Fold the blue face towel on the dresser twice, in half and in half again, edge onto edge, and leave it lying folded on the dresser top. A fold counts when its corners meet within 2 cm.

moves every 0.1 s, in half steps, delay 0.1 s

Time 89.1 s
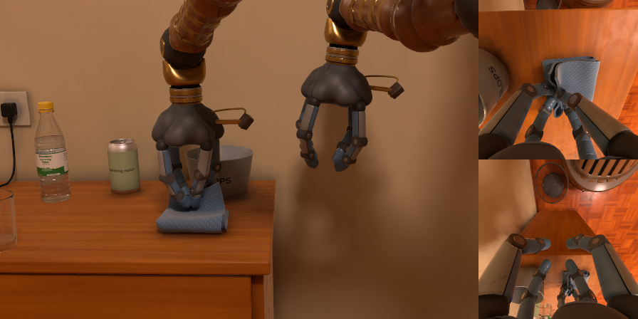C513 R540560512486599501424490436050t500465679i535500679m500535679r465500679e575489409 L475575504500600501563500422002t500506681i518497680m501484678r486501679e517464417

L502472483
L500462474
L501462466e469480453
L498468460
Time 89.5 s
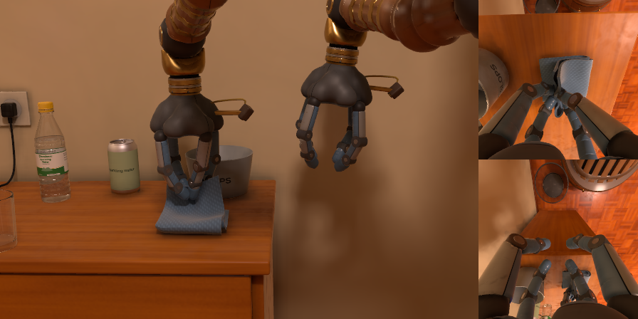C513 R540560512486599501424490436050t500465679i535500679m500535679r465500679e575489410 L474568500500600501563501422002t500506681i518497680m501484678r486501679e510461408

L497476458
L498486466
L499498477
L500508497
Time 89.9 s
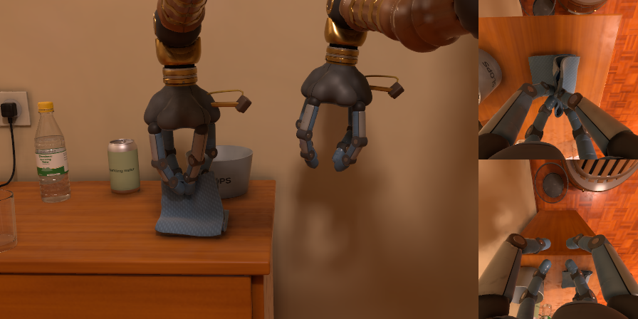C513 R540559511486599501424490436050t500465679i535500679m500535679r465500679e575489410 L474565493500600501563501422002t500506681i518497680m501484678r486501679e506460400

L501514514
L503520523
L503524526
L503526523
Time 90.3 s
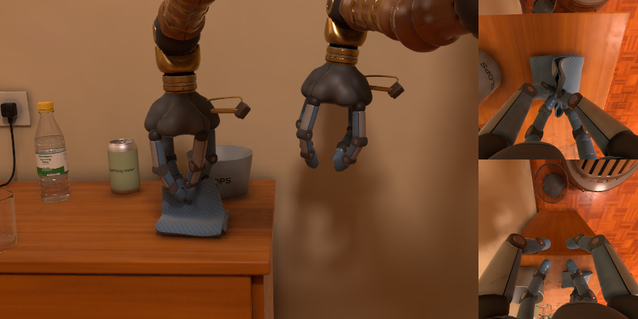C513 R540560512486599501424490436050t500465679i535500679m500535679r465500679e575489409 L473570497501600501563500422002t500506681i518497680m501484678r486501679e510462406

L504526517
L503520510
L503514503
L502508499
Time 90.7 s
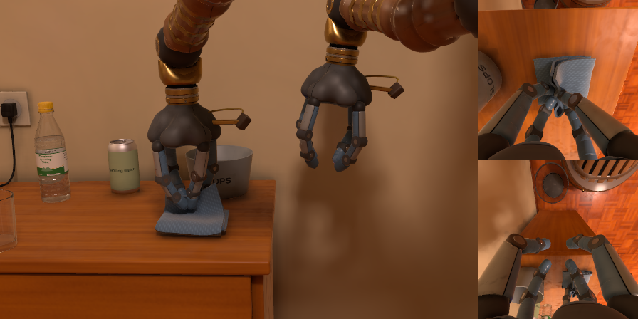C513 R540560512486599501424490436050t500465679i535500679m500535679r465500679e575489409 L474575500501600500563500422002t500506681i518497680m501484678r486501679e514464412

hold
hold
hold
Lt500484490i479503487m499519488r519499487
Lt500501497i493503494m499504495r504499494
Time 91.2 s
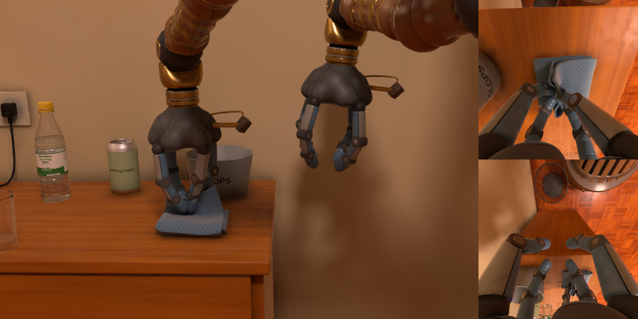C513 R540560512486599501424490436050t500465679i535500679m500535679r465500679e575489409 L474575500500600501563500422002t500506681i518497680m501484678r486502679e514465412

Lt500522498i510503498m499487499r486498499
Lt500528498i516503500m499481501r480498500
Lt500528498i517502500m499479502r478497501
Lt500514499i511501501m500488502r487499501
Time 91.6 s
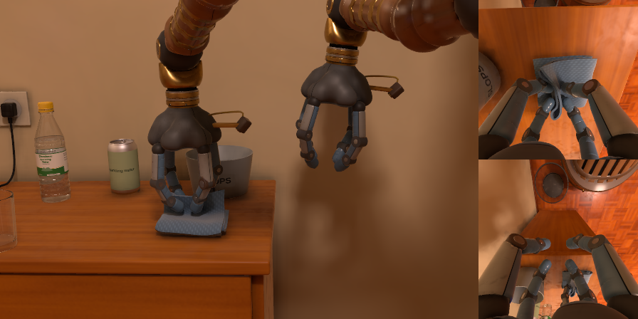C513 R540560512486599501424490436050t500465679i535500679m500535679r465500679e575489409 L474575500500600501563500422043t500532679i532500678m500469678r470500678e514465412

Lt500504500i504500501m500496501r495500501
Lt500499501i500500501
Lm500501500
Li499500500r501500500
L504490505506500501500
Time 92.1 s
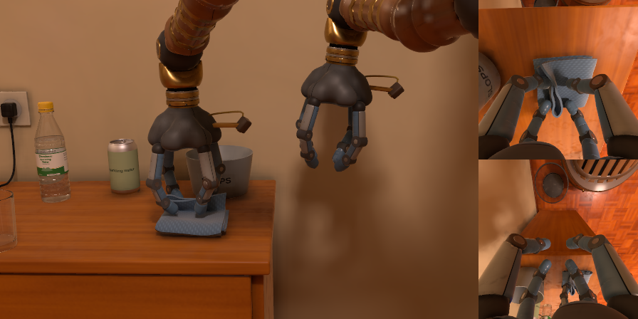C513 R540560512486599501424490436050t500465679i535500679m500535679r465500679e575489409 L474575500500600501563500422051t500535679i535500679m500465679r465500679e514465412

L504478517517500499500e485494469
L503464523526500500500
L504448520529500497500
L505434509523500497500
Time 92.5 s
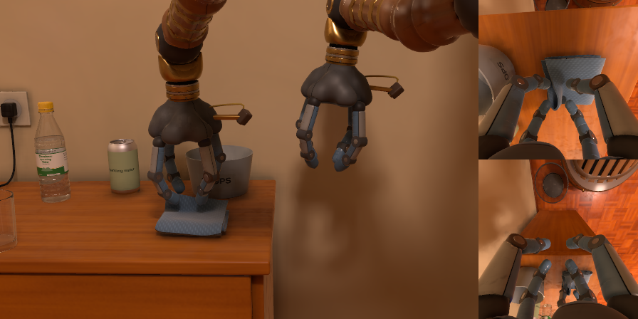C513 R540560512486599501424490436050t500465679i535500679m500535679r465500679e575489410 L474570504501599514563510423051t500535679i535500679m500465679r465500679e511464405

L506424492e471476446
L516424472e470470442
L528430452e473474426
L538442436e477482415
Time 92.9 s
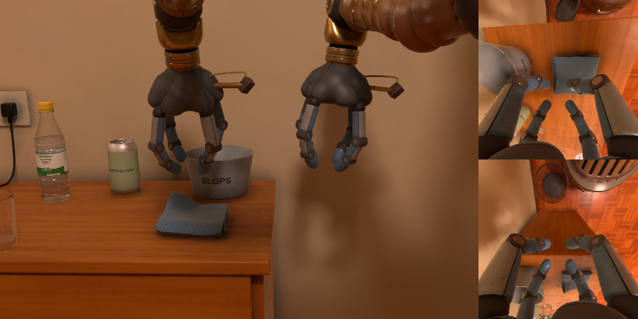C513 R540560512486599501424490436050t500465679i535500679m500535679r465500679e575489410 L477552500501598521563516424051t500535679i535500679m500465679r465500679e502458387

L545452425e482486411
L545464419e489492411
L545472419499500498500e496496413
L545482422e500498418
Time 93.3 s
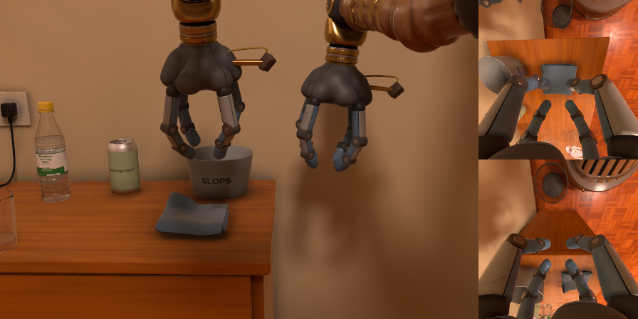C513 R540559511486599501424490436050t500465679i535500679m500535679r465500679e575489410 L486544483501598522563517424051t500535679i535500679m500465679r465500679e499456366

L543488423e505502424
L540492429e507502430
L538498436e509502438
L534500444e510502448
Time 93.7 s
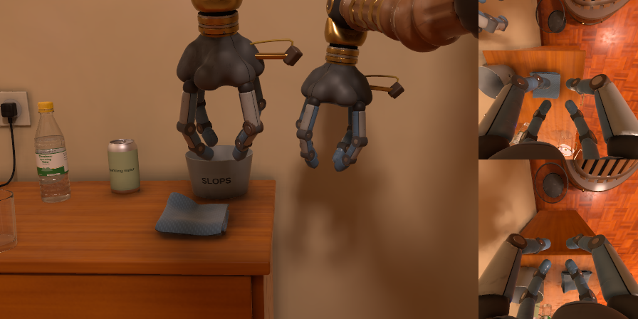C513 R540559511486599501424490436050t500465679i535500679m500535679r465500679e575489410 L494542469501598522563517424051t500535679i535500679m500465679r465500679e500456353

L527500454e509500457
L519500469e506500472
L510500487e501498489
hold
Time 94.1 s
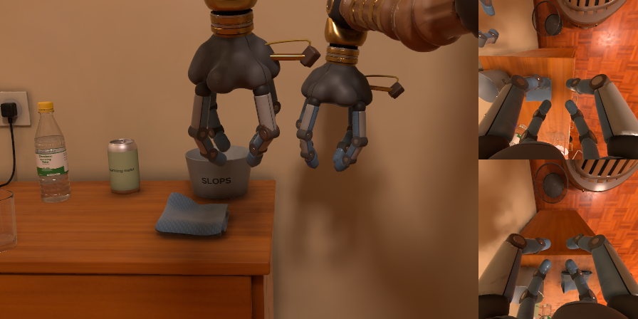C513 R540559511486599501424490436050t500465679i535500679m500535679r465500679e575489410 L498542460501598522563516424051t500535679i535500679m500465679r465500679e501456343

hold
L501498502
hold
hold
L501500502
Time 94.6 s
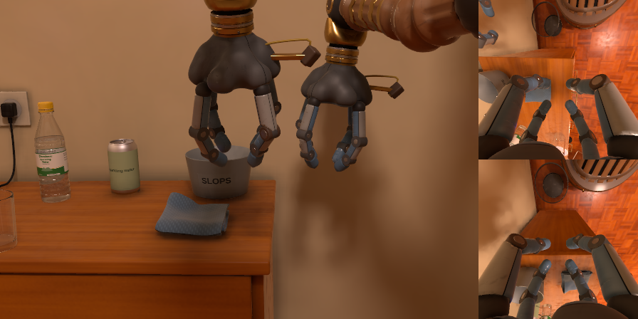C513 R540559511486599501424490436050t500465679i535500679m500535679r465500679e575489409 L498542460502598521563515424051t500535679i535500679m500465679r465500679e501456343

hold
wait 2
L494502515t500494500i494500500m500506500r505500500
L484508531498500501500t500488500i488500500m500511500r511500500
L474512544497500503500t500487500i487500500m500512500r512500500
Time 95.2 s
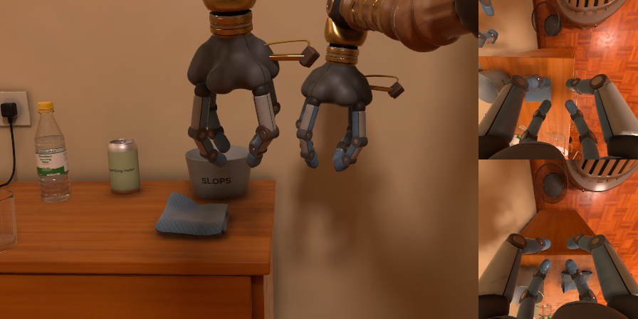C513 R540559511486599501424490436050t500465679i535500679m500535679r465500679e575489409 L498542461502598521563515424049t500534679i534500679m500466679r466500679e501456344

L468514552495498504500t500487500i486500500m500513500r512500500
L466516559495498504500t500494500i493500500m500506500r506500500
L462518564495498504500t500496499i494500499m500506499r506500499e493498580
L456520569495498504500t500497499i496500498e495494589
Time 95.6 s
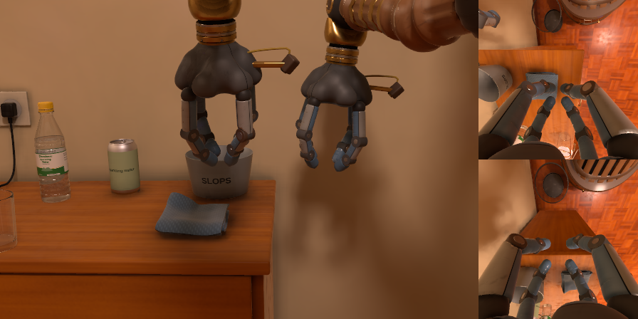C513 R540559511486599501424490436050t500465679i535500679m500535679r465500679e575489409 L490547474500598518564513424019t500518679i519500680m500479679r479500679e499456363

L454520574495500504500t500494497i491500495m500508496r508500496e502498594
L453524575497500505500t500499500i498500500m500501500r501500500e508502599
L453526575497498505500t500497499i494500498m500505498r505500498e514502602
L458528568495498507500t500495497i492500496m500508496r508500496
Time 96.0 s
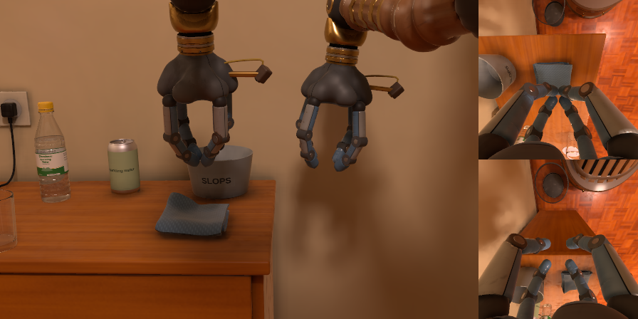C513 R540559511486599501424490436050t500465679i535500679m500535679r465500679e575489409 L480551488499599514564512424010t500514677i513500677m500485677r485500677e500456379

L462532562t500501501i501500501m500499501r499500501
L471538550497498505500t500504502i505500503
L475544536497498505500i506500503r496500503
L483542524498500507500
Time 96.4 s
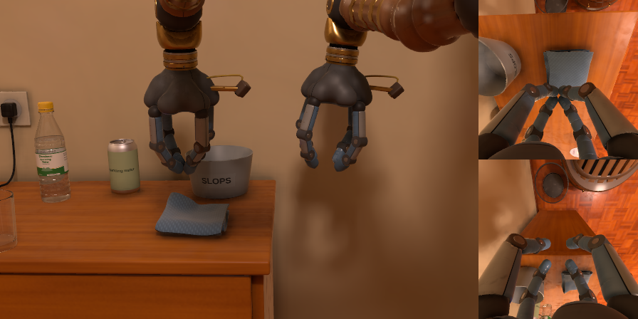C513 R540560512486599501424490436050t500465679i535500679m500535679r465500679e575489409 L472559502497599510565510424010t500515678i513500678m500485678r485500677e506458400

L490538516
L492532509
L495526504
L498524501
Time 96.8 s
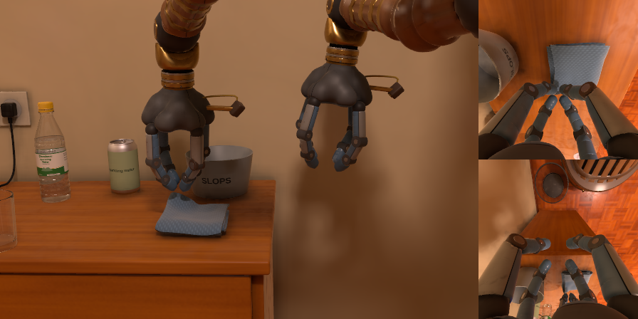C513 R540560512486599501424490436050t500465679i535500679m500535679r465500679e575489409 L469568507495599509564510424014t500517679i517500679m500484678r483500679e512462411

L498522501
L498520501
L500518503
L500514500
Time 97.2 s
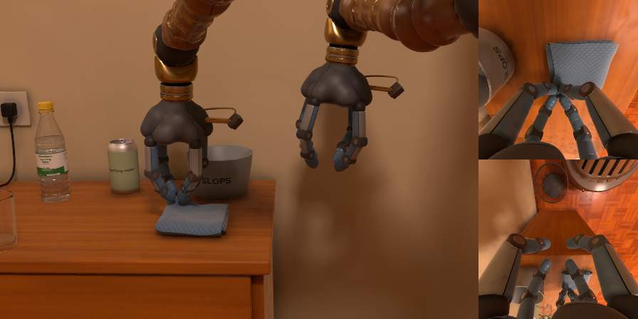C513 R540560512486599501424490436050t500465679i535500679m500535679r465500679e575489409 L468574508494599509564510424014t500517679i517500679m500484678r483500679e516465416

L500512500
L500508500
L503504500
L502500499
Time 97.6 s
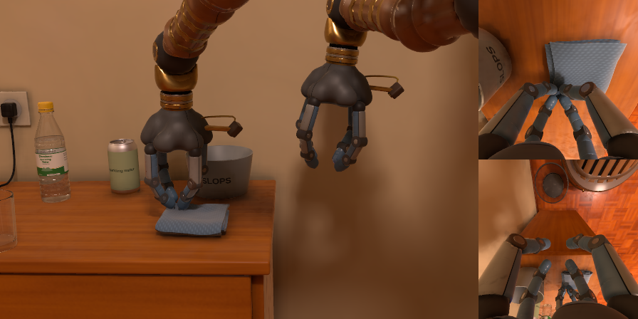C513 R540560512486599501424490436050t500465679i535500679m500535679r465500679e575489409 L467577508494599509564511424014t500517679i517500679m500484678r483500679e518466418

hold
hold
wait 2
L502496496
hold
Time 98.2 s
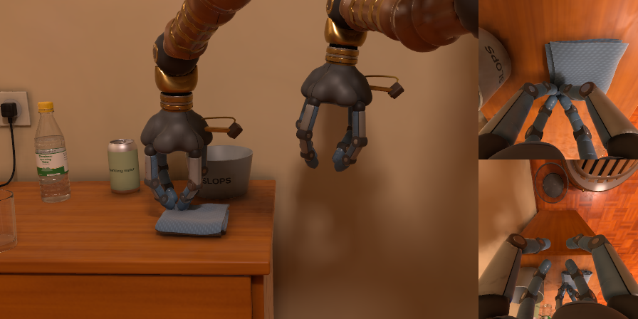C513 R540560512486599501424490436050t500465679i535500679m500535679r465500679e575489409 L467577508494599509564511424014t500517679i517500679m500484678r483500679e518466418

hold
hold
L503494497
L503488497e495490504
L502484496
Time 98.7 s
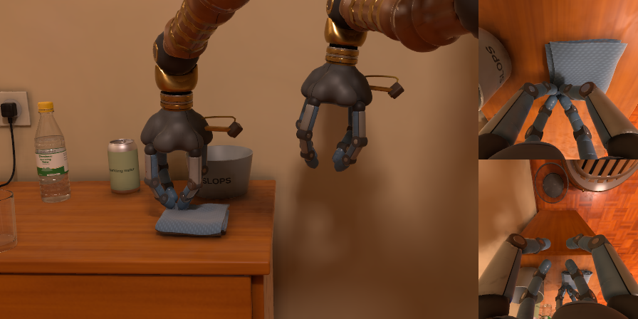C513 R540560512486599501424490436050t500465679i535500679m500535679r465500679e575489409 L467576508494599509564511424014t500517679i517500679m500484678r483500679e517465417

L502480496
L505474496
L505466496
L506460492
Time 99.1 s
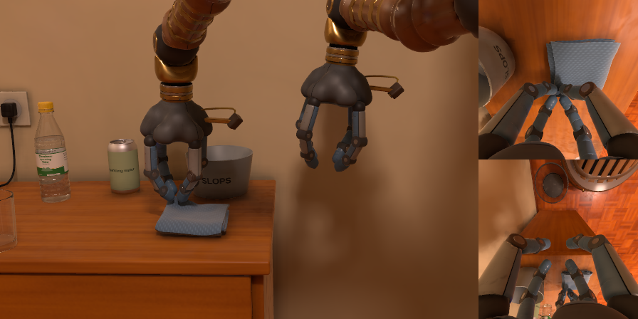C513 R540560512486599501424490436050t500465679i535500679m500535679r465500679e575489410 L467571508494599509564511424014t500517679i517500679m500484678r483500679e514462413

L508456488
L510456484
L510458481e478480469
L512464480
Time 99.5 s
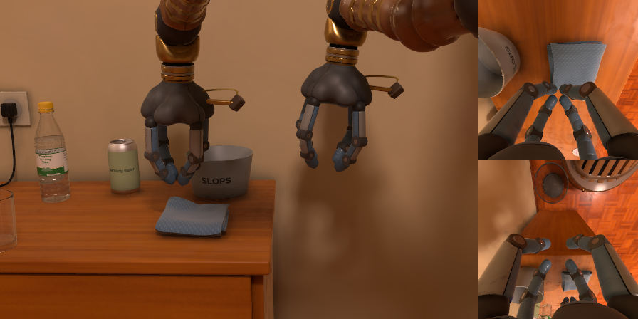C513 R540560512486599501424490436050t500465679i535500679m500535679r465500679e575489410 L469563505493599509564511424014t500517679i517500679m500483678r483500679e510460407

L512472480
L509484485
hold
hold
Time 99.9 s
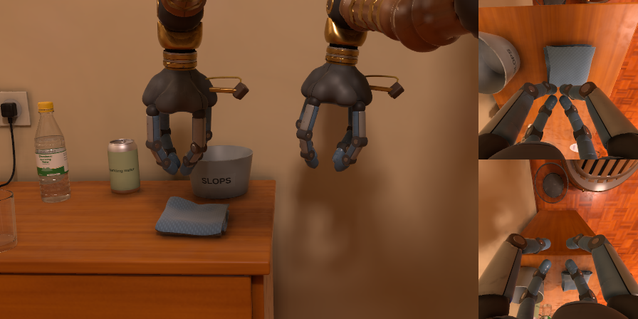C513 R540559511486599501424490436050t500465679i535500679m500535679r465500679e575489410 L470558502494599509564511424014t500517679i517500679m500483678r483500679e506457401

hold
hold
hold
L499502508502500499500
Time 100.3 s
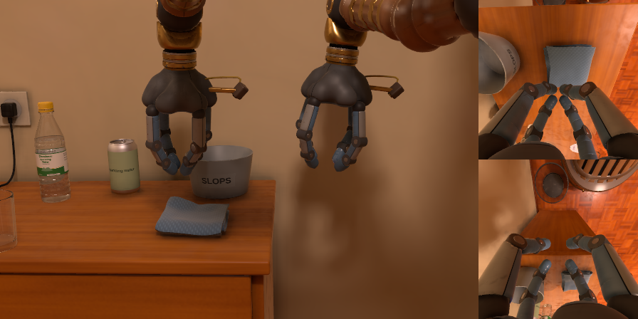C513 R540560512486599501424490436050t500465679i535500679m500535679r465500679e575489409 L470558502494599509564511424014t500517679i517500679m500483678r483500679e506457401

L496508521503500497500
L494516531505500496500
L492524532506500495500
L496532527508500494500
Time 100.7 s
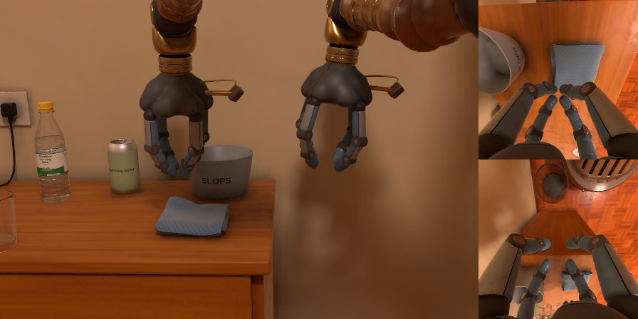C513 R540560512486599501424490436050t500465679i535500679m500535679r465500679e575489409 L469562508498599512565510424014t500517679i517500679m500483678r483500679e510459409

L497538518509500495500
L498536510507500496500
L499532506
L501524504503500500500
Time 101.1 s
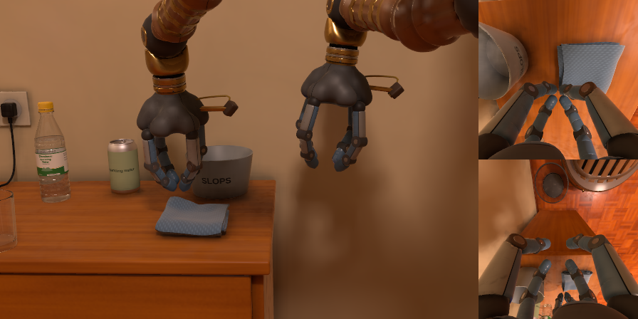C513 R540560512486599501424490436050t500465679i535500679m500535679r465500679e575489409 L468570512502599516565511425014t500517679i517500679m500483678r483500679e515464415

L501524502
L500520503
L500518503
L501514502
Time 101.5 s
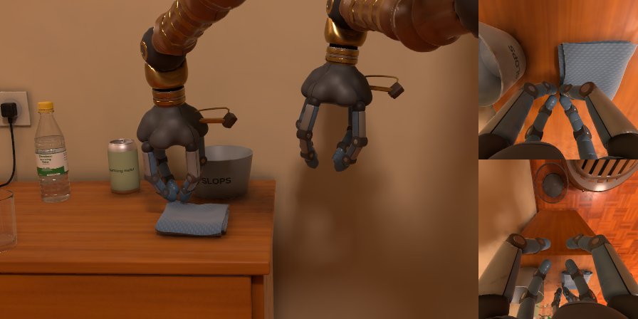C513 R540560512486599501424490436050t500465679i535500679m500535679r465500679e575489409 L467575513502599517565512425014t500517679i517500679m500483678r483500679e520466421

L502512499
hold
hold
hold
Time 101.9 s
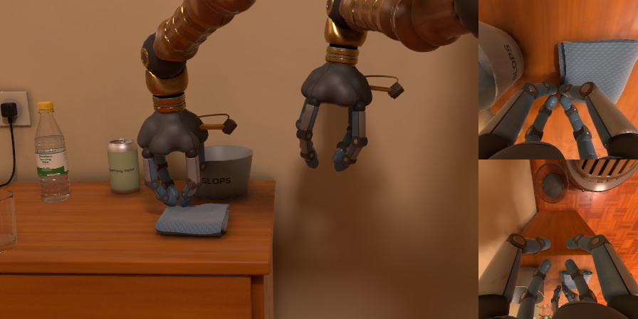C513 R540560512486599501424490436050t500465679i535500679m500535679r465500679e575489409 L467577513501599517565512425014t500517679i517500679m500483678r483500679e521466423

hold
L503500497
L503502497
L504504499
L504504499
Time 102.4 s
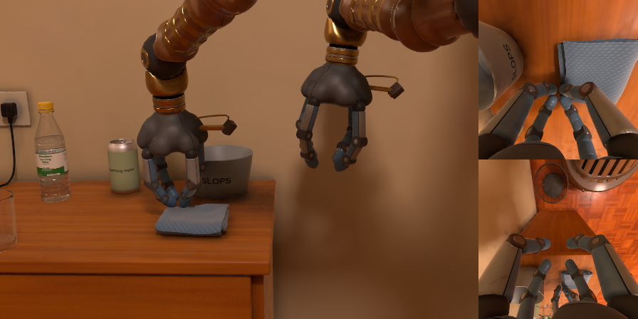C513 R540560512486599501424490436050t500465679i535500679m500535679r465500679e575489409 L467578513501599517565512425014t500517679i517500679m500483678r483500679e523466424

L503504497
hold
hold
L505500496
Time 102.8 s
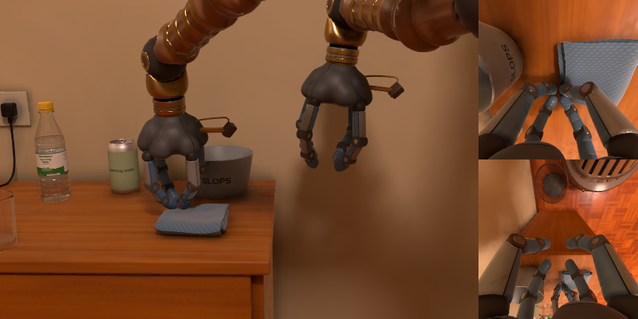C513 R540560512486599501424490436050t500465679i535500679m500535679r465500679e575489409 L467579514501599517565512425014t500517679i517500679m500483678r483500679e524467425

hold
L503502497
hold
hold
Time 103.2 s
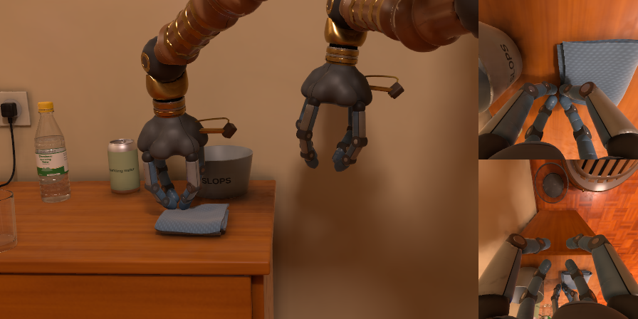C513 R540560512486599501424490436050t500465679i535500679m500535679r465500679e575489410 L467579514501599517565512425014t500517679i517500679m500483678r484500679e524467426

hold
Lr499501501
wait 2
L503494497
L505490496
L505486496r499500500
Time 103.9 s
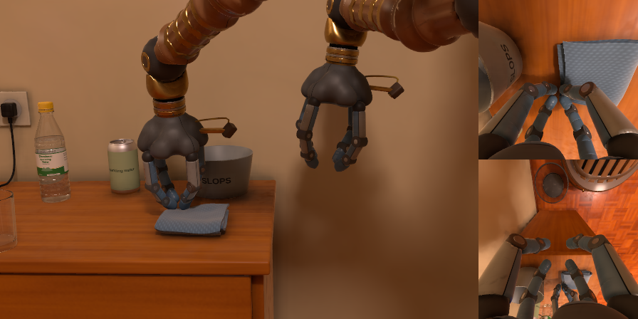C513 R540560512486599501424490436050t500465679i535500679m500535679r465500679e575489410 L467578514501599517565512425014t500517679i517500679m500483678r483500679e523466425

L503480495
L503472495
L503466495
L504458492
